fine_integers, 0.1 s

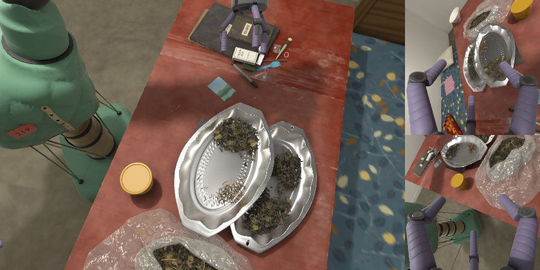R 541 -83 253, -1 77 -64, 100 3 3, 102. L 366 571 323, 74 -41 -54, -63 -70 -33, 102. Camera 665 286 805, -31 18 -93, 47 88 1
54072,-8318,25300,-16637,-17373,-8107,10197,36632,57074,32328,24330,-11862,14860,10200

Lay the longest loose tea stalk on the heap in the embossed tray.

54154,-8332,25254,-16637,-17373,-8107,10197,36651,56994,32334,24330,-11862,14860,6200
